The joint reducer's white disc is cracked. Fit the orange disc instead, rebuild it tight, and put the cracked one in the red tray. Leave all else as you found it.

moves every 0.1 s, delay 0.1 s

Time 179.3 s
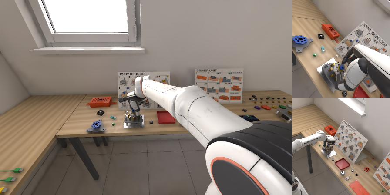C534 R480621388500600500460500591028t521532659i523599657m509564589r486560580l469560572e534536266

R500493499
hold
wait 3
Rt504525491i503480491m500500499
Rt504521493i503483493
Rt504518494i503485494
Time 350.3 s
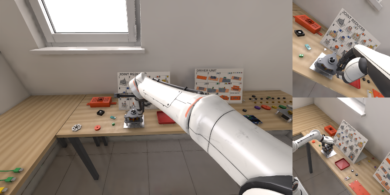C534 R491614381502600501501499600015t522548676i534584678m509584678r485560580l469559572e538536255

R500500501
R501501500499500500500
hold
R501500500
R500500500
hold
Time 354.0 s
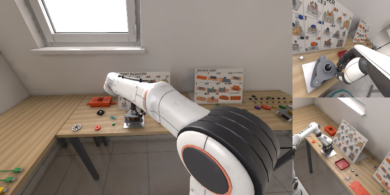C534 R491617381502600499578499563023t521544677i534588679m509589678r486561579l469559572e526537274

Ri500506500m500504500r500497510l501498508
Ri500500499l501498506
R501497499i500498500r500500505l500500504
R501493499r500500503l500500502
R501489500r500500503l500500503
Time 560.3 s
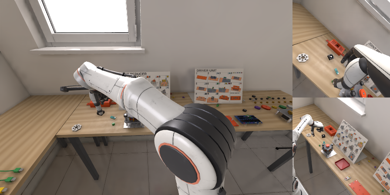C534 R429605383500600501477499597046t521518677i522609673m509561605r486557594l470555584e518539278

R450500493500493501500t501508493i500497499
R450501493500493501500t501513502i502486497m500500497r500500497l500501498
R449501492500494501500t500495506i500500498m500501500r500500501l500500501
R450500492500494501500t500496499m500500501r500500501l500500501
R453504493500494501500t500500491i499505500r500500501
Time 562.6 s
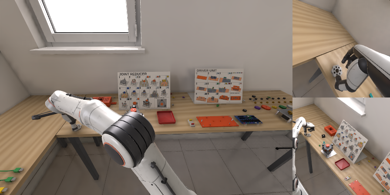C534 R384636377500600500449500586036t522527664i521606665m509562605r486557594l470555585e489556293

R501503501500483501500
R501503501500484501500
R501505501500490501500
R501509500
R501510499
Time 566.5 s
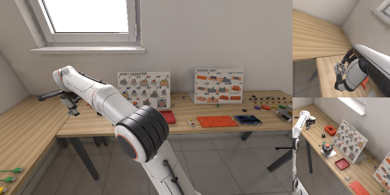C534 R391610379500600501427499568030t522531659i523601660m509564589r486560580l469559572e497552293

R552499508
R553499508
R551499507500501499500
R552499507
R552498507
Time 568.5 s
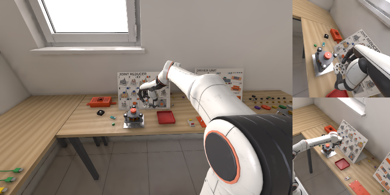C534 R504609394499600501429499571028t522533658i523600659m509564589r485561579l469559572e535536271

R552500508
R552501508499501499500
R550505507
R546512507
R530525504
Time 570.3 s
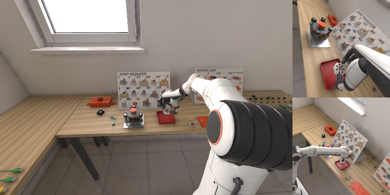C534 R536628399500600500430500571028t522533658i523600659m509564589r485561579l469559572e541538282

hold
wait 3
R500507500
R499516501
R498521502
R498520502
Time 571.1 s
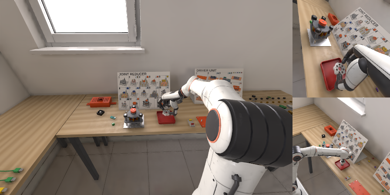C534 R536633399500600500430500571028t522533658i523600659m509564589r485561579l469559572e541539283

R499519500
R500516499
R500511499
R500509499
R500507499
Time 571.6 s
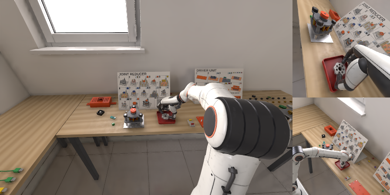C534 R536642400500600500430500571028t522533658i523600659m509564589r485561579l469559572e542540286

R500505500
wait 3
Rt501505499i501496499
Rt499500500i500499500
R500500499t499499502i499501502
Rt499498504i499502504
Rt499497506i499503506
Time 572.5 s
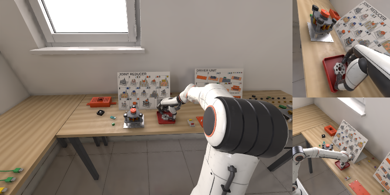C534 R535643400499600500430499571029t522532659i523600659m509564589r485561579l469559572e542540287

Ri499503506
R500496499t500499503
R500491499t500499502i500500503
R500485499t499499501i500500501
R500480499t500498501i500501500m500498507r500500504l501498505
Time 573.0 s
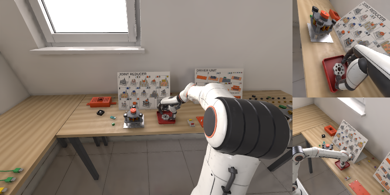C534 R535641400500600500430500571034t521529665i522604667m509564589r485561579l469559572e542540286

R501474499t500498500i500502499m500497511r500498505l500498504
R500467499m500497511r500497509l501497508
R501458496m500500508r500499504l501499504
R501454491i500501500m500501505r500500503
R501453485m500501504r500500503l501500502
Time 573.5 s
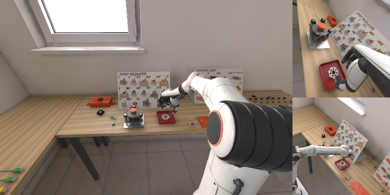C534 R536623399500600500430500571036t521527666i522606666m509561602r485558587l469556579e540538281

R501454481
R501462481r500500503l500500502
R501470484r500500503l500500503
R501484490r500500503
hold
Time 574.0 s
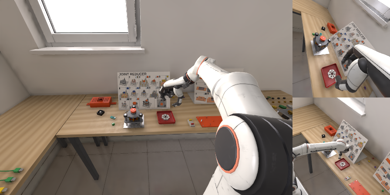C534 R536603390500600501430499572036t521527666i522606666m509562605r486558592l469556583e538536270

R500500500r500499502l501499501
Rr500499501
hold
hold
hold
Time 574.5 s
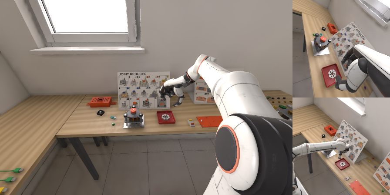C534 R536603390500600500430500571036t521527666i522606666m509562605r486557594l470555584e538536270

hold
R500499499
hold
hold
hold
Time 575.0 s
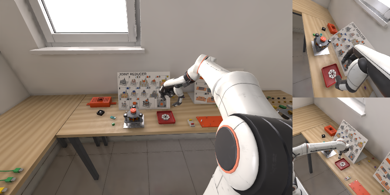C534 R536603390500600500430500571036t521527666i522606666m509562605r486557594l470555584e538536270

done
